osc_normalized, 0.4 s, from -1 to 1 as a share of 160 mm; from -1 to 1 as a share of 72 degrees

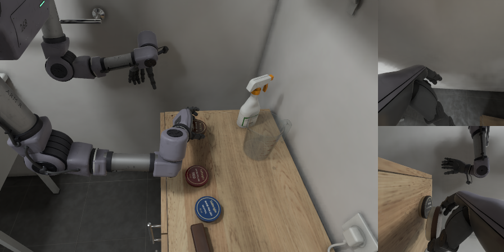R 491 -33 76, 70 38 -60, -40 91 11, 70, tips 15 4 125, 25 91 125, 5 87 125, -14 85 122, -36 85 110. L 306 279 38, 13 -25 -96, 57 -77 28, 96, tips 15 12 123, 26 -105 124, 5 -106 125, -16 -106 122, -40 -102 103. Camera 389 -617 712, 9 68 -73, 100 -9 4

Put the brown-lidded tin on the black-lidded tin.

[-0.039, 0.217, -0.022, -0.004, -0.001, 0.013, -0.14, 0.000, 0.000, 0.000, 0.000, 0.000, 0.000, 0.000, 0.000, 0.000, 0.000, 0.000, 0.000, 0.000, 0.000, 0.000, 0.000, 0.000, 0.000, 0.000, 0.000, 0.000, -1.00, 0.000, 0.000, 0.000, 0.000, 0.000, 0.000, 0.000, 0.000, 0.000, 0.000, 0.000, 0.000, 0.000, 0.000, 0.000]
